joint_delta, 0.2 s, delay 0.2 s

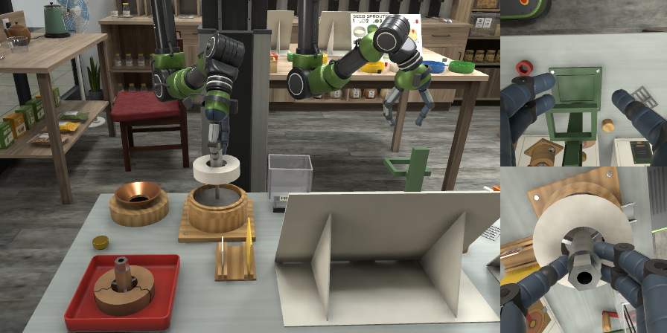R joints -31 2 119 -26 -91 -146, 460 -55 944, -2 -3 -100, -98 20 2, 18, tips 0 -19 144, 12 17 146, -12 14 146. L joints 33 -4 133 -30 -99 -143, 345 454 982, 0 0 -100, 13 99 0, 55, tips 0 37 145, 12 -35 146, -12 -36 146. Torso joints 656. Base. Camera 1419 -36 1356, -90 6 -43, 6 100 1

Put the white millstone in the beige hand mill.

R502489494511527493485t500525488i500474486m500479490 L500499501500501500501t500500500i500500500m500500500 B500500500
